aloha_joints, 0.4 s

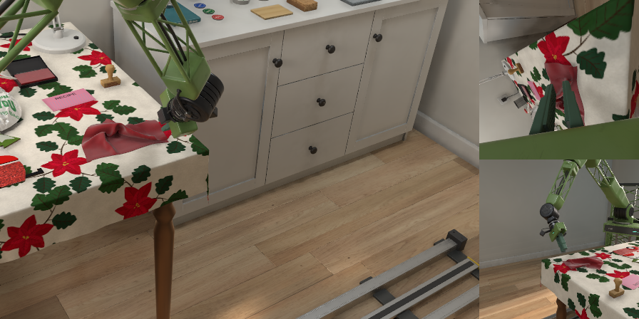R joints 17 51 99 72 47 -48, 941 -91 817, 34 62 -71, -34 -62 -71, 14. Torso joints 580. Camera -146 -849 1645, 74 36 -57, 49 -87 8
[0.293, 0.883, 1.732, 1.253, 0.816, -0.830, 0.14, 0.580]

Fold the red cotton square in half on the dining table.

[0.256, 0.844, 1.757, 1.226, 0.711, -0.649, 0.29, 0.580]
